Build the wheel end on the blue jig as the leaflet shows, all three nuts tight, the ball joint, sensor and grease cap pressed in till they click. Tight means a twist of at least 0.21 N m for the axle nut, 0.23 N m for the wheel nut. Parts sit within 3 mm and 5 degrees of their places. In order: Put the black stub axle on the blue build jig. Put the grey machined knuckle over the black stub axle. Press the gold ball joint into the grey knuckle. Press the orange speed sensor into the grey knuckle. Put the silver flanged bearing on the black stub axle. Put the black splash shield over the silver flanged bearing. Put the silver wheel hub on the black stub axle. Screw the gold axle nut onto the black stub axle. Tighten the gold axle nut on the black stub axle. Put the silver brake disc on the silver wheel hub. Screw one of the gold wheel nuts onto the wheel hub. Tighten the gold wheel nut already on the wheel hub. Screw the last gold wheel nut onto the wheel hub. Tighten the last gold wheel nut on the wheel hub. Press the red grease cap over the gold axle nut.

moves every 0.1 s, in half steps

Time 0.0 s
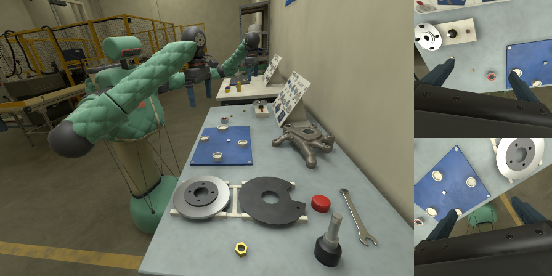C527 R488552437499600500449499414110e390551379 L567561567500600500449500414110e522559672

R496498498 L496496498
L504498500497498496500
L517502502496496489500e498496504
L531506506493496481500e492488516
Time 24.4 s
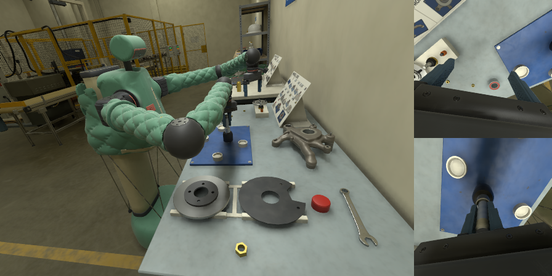C527 R515605490499600500406499466020e474557371 L563581547500600500418500443110e516556660

R499492497500514500500
R499494497500514500500
R496494498499512497500
R496494498499512497500
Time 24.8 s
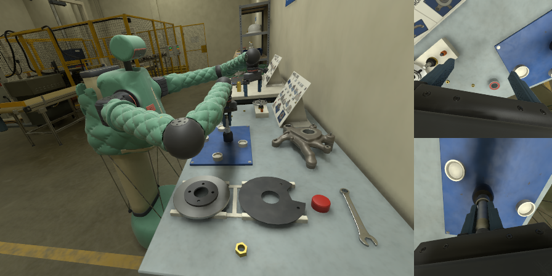C527 R515605490500600500403500475020e474557371 L563581547500600500418500443110e516556660

R496492498500512500500
R498492499500512500500
R498492499500514500500
R498492499500514500500
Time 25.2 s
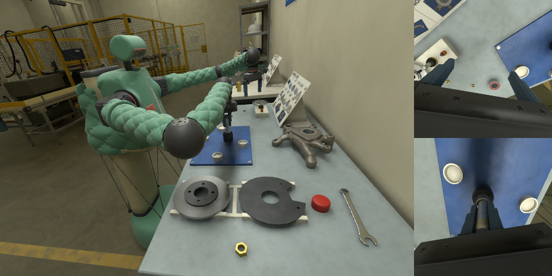C527 R515606490499600500401499485020e474557371 L563581547500600500418500443110e516556660

R496492498500512500500
R496492498500512500500
R496492498500512500500
R498494499500514500500
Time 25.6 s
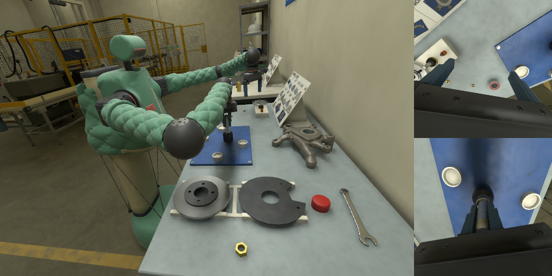C527 R515606490500600500400500495020e474557371 L563581547500600500418500443110e516556660

R498492499500514500500
R498492499500512500500
R496492498500512500500
R496494498500514500500
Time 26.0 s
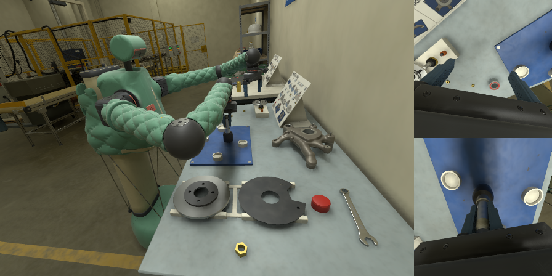C527 R515606490500600500400499505020e474557371 L563581547500600500418500443110e516556660

R496492498500512500500
R498492499500512500500
R498492499500512500500
R498492499500512500500
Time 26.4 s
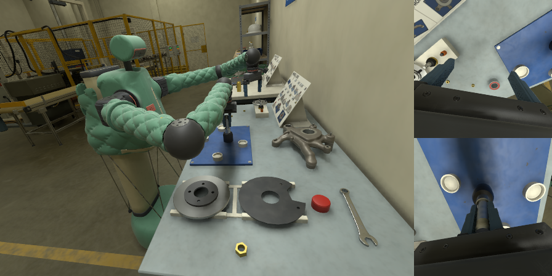C527 R515606490499600500401499514020e474557371 L563581547500600500418500443110e516556660

R496492498500514500500
R496492498500514500500
R496492498500512500500
R498494499500512500500
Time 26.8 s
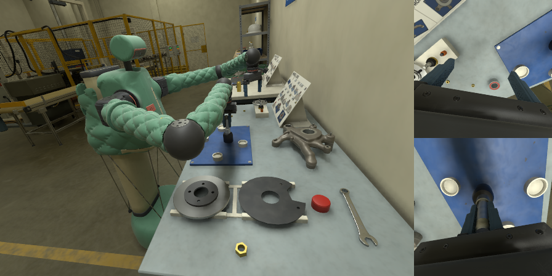C527 R515607490500600500403500523020e474557371 L563581547500600500418500443110e516556660

R496490498500500500500
hold
hold
R498490499
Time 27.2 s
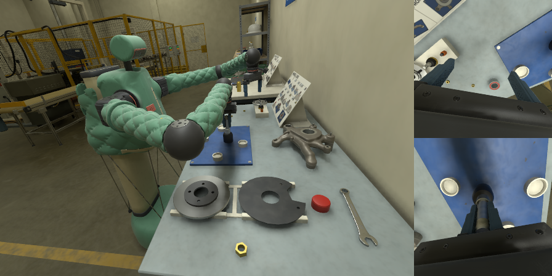C527 R515607490500600501402500522020e474558371 L563581547500600500418500443110e516556660

hold
hold
R498490499500498500500
R498494499500494500500
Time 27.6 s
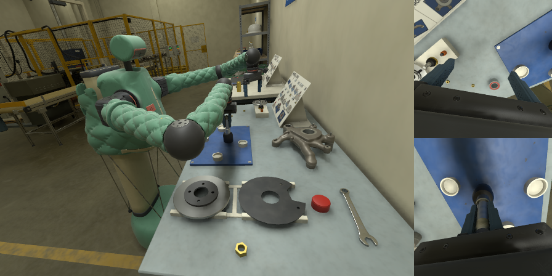C527 R515607490499600500402499521020e474558371 L563581547500600500418500443110e516556660

R496496498500494500500
R496494498501494498500
R498492499501494498500
R498494499
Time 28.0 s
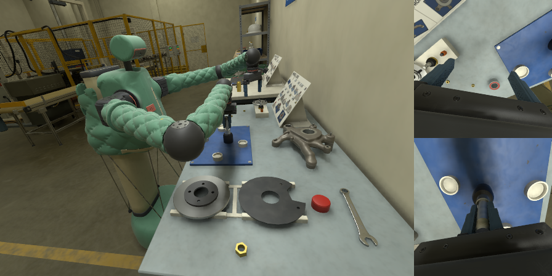C527 R515608490500600501401500517020e474558371 L563581547500600500418500443110e516556660

R498496499500500500500
hold
R496494498
R496494498
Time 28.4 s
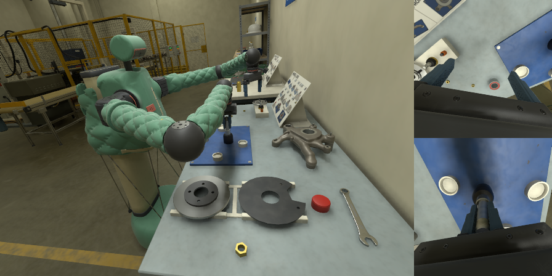C527 R515608490500600501401500517020e474559371 L563581547500600500418500443110e516556660

R498496499
R498500499
hold
R498490499
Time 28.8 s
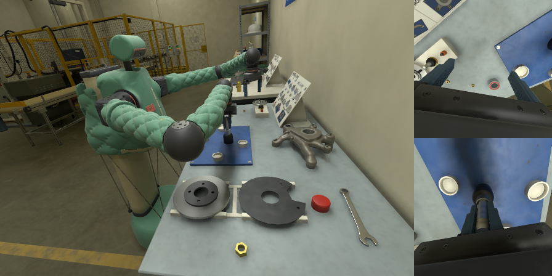C527 R515608490500600500401500517020e474559371 L563581547500600500418500443110e516556660

hold
hold
hold
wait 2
R498490499500500500540
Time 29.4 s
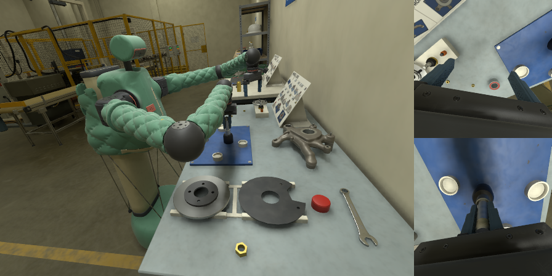C527 R515608490500600500401500517020e474559371 L563581547500600500418500443110e516556660

R496498498500500500540
R496498498500500500540
R496500498500500500527
hold
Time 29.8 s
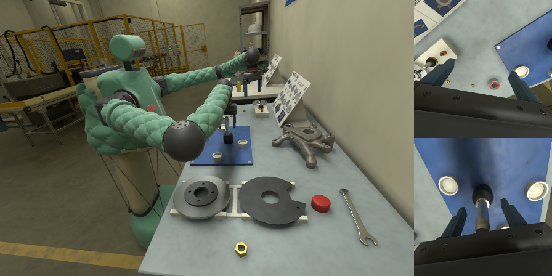C527 R515608490499600500401499517070e474559371 L563581547500600500418500443110e516556660

hold
R498498499
hold
hold
R496474498
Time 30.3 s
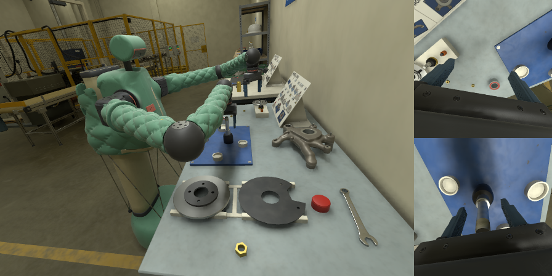C527 R515608490499600500401499517070e474559371 L563581547500600500418500443110e516556660

R497448496
R499428497
R499420497 L499496497
R509424491 L506496487500502500500
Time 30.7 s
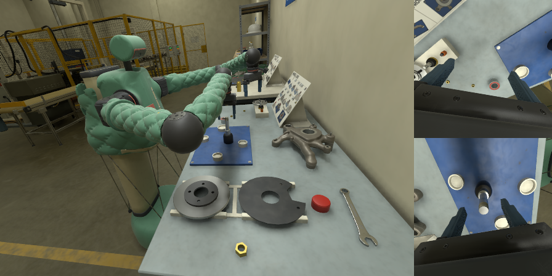C527 R515593490500600500401500517070e474552371 L563581546500600500418500443110e516556659

R525440481500498500500 L516496476500506500500
R547460467e494484495 L525496466500508500500
R560480458500498500500 L532496462500510500500e525484457
R570488451500496500500 L535496459501510498500e523466456
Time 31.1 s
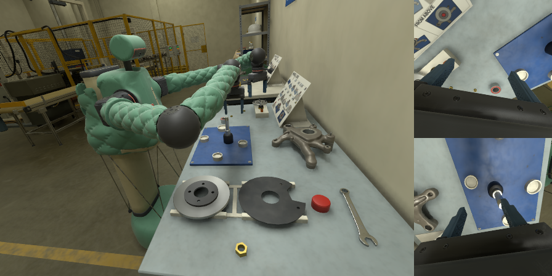C527 R527586482499600500401499515070e472547370 L570581539499600500414499449110e520555653

R573492451 L532494460501510498500
R573498449501496498500 L532494460500512500500
R573496449 L535492459498510499500
R573498449498496499500e506502505 L532494460499510497500
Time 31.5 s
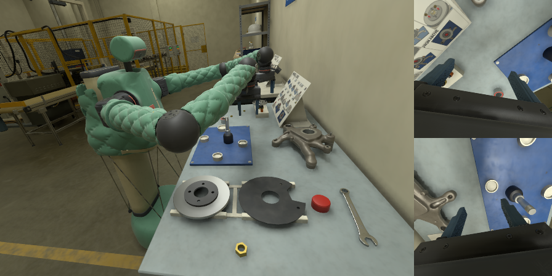C527 R543586471499600501401499513070e471549369 L578580531500600500410500456110e525551644

R575494450 L534492461501510498500
R573492451499496497500 L533490463500510500500
R572494446 L532494462500512500500
R572494446500498500500 L533494463499510497500e520494445
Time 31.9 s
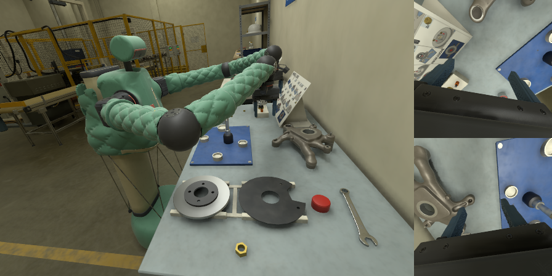C527 R560585460499600501401499510070e472549370 L586579522499600500407500464110e529550634

R571492450500496500500e522502519 L534492461499510497500
R572490452499496497500 L532492460500510500500e520502439
R571488454499496497500 L532492462500510500500
R573498453 L532500462500510500500
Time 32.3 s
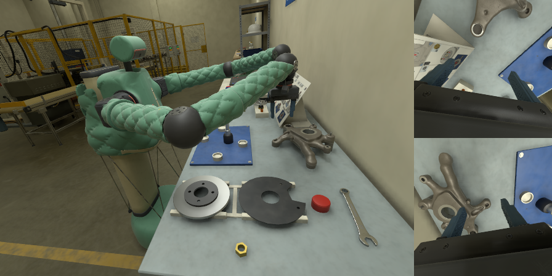C527 R576584449499600501400499507070e475549373 L594579514499600500404499471110e533549624

R578492453499498497500 L536490462499512497500
R574496451499496497500 L533494463499512497500
R567496452e535496539 L531494464500510500500
R551494462 L525494472500506500500
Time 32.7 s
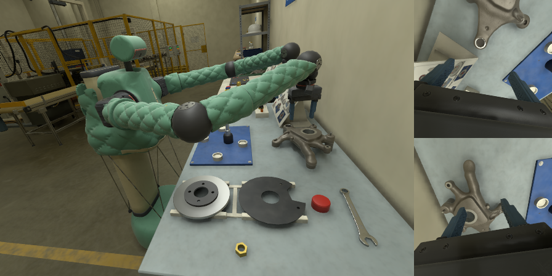C527 R592584438499600501400499505070e480548378 L601578505499600500402499478110e535547613

R537492478499498497500 L516494481499504497500
R517494493 L506496492
R504494500
L496496503500500500500
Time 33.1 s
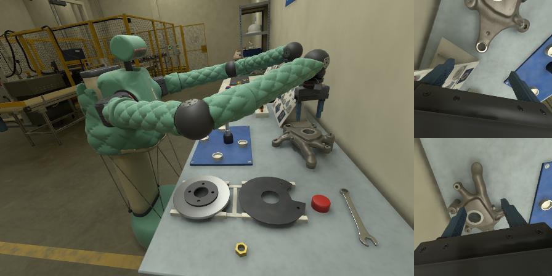C527 R596583436500600500400500504070e482546381 L603578504500600500402500480110e536547609

hold
hold
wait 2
R498496504
hold
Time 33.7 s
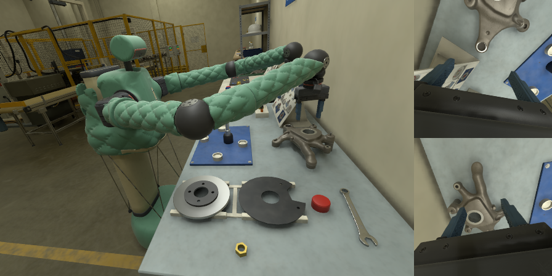C527 R596583437500600500400500504070e482546381 L603578504500600500402500480110e536547609

hold
R496498503
hold
R498504499500500500488 L499506502500502500468
R501516494 L499522502
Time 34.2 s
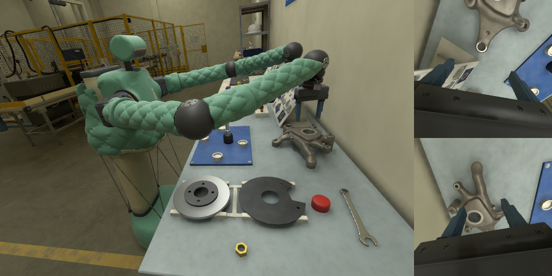C527 R596584437500600500400500504070e482547381 L603578504500600500402500480110e536547609

R501534489500498500500 L500540500500504500500
R502544487 L501554498500504500500e504532487
R502550486500496500500 L501562498500504500500
R502552487 L501562498500506500500
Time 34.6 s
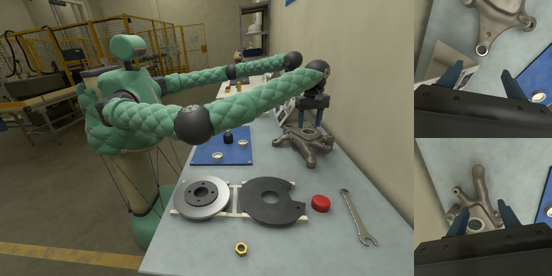C527 R597593434500600500400500503058e482551380 L604590503500600500402500483078e536552610

R499554488499498502500 L500566500500506500500
R501552489 L500564500498506499500e504538487
R502552492500498500500 L500564500
R499550497 L500560500500502500500
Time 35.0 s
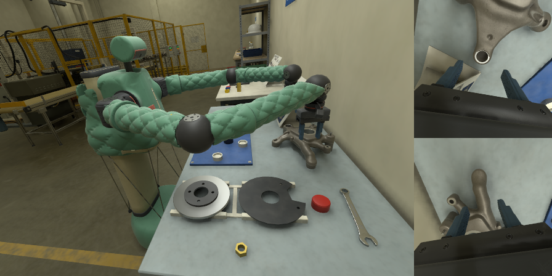C527 R597606431499600500400499501058e481558379 L604605503500600500401500487078e536560611

R498552499 L498560499
R497558501 L498562504
R499554502 L498560504e500534487
R499556502 L498562504
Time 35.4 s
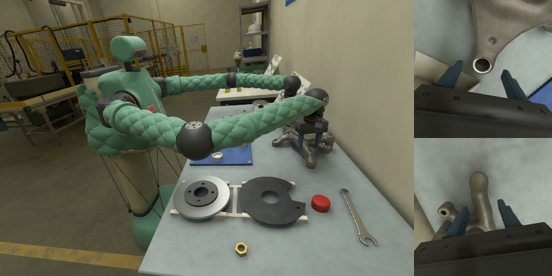C527 R597618431499600500400499501058e481563379 L604619503500600500401500487078e536566611

R497548501 L497552501
R496536503 L497538501
R499516502 L499518502
hold
